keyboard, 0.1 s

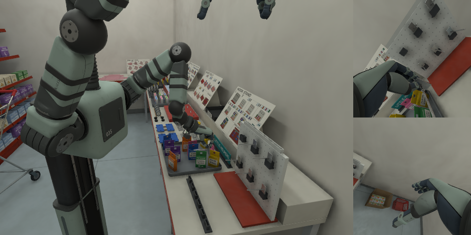R 90 -32 374, 0 100 0, 96 0 -28, 81, tips 13 -10 103, 18 89 104, 3 89 105, -11 90 102. L 149 492 851, 23 97 4, -96 23 -17, 0, tips 13 -32 104, 20 -44 105, 4 -44 105, -9 -36 47. Base. Camera 1523, 0 38 93, 100 0 0

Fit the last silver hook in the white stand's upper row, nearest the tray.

L> d13 r18 w1 l1
